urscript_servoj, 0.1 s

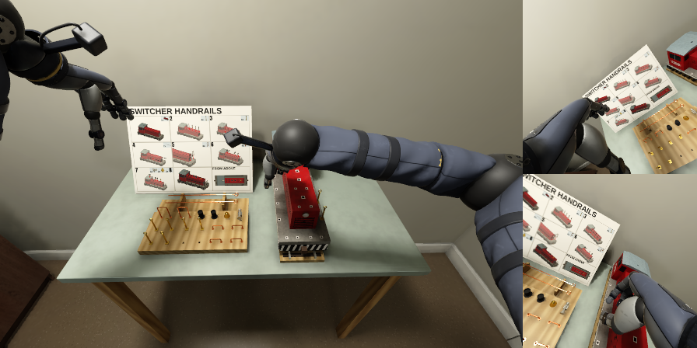R joints 87 28 -82 111 -129 87 -90, 548 -26 998, 7 17 -98, 99 -11 5, 6, tips 15 32 125, 15 62 125, 6 43 74, -9 40 66, -21 40 60. L joints 74 43 -27 105 57 -115 33, 539 288 1153, 0 0 -100, -100 0 0, 96, tips 15 12 123, 21 -106 124, 4 -106 125, -13 -107 122, -28 -104 102. Torso joints 653. Base. Camera 135 -2 1373, 76 -2 -65, -2 -100 0
servoj([1.5243, 0.4948, -1.4263, 1.9371, -2.2576, 1.5163, -1.5680]) # right
rq_move(238) # right
set_thumb([0.015, 0.032, 0.125]) # right
set_index([0.015, 0.062, 0.125]) # right
set_middle([0.006, 0.043, 0.074]) # right
set_ring([-0.009, 0.040, 0.066]) # right
set_little([-0.021, 0.040, 0.060]) # right
servoj([1.2869, 0.7575, -0.4698, 1.8367, 1.0010, -2.0131, 0.5832]) # left
rq_move(0) # left
set_thumb([0.015, 0.012, 0.123]) # left
set_index([0.021, -0.106, 0.124]) # left
set_middle([0.004, -0.106, 0.125]) # left
set_ring([-0.013, -0.107, 0.122]) # left
set_little([-0.028, -0.104, 0.102]) # left
set_torso([0.653])
set_base([0.000, 0.000, 0.0000])

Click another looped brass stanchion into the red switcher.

servoj([1.5082, 0.3892, -1.4553, 1.8865, -2.2992, 1.5308, -1.5120]) # right
set_index([0.015, 0.062, 0.126]) # right
set_middle([0.006, 0.043, 0.073]) # right
set_base([0.000, 0.000, -0.0001])
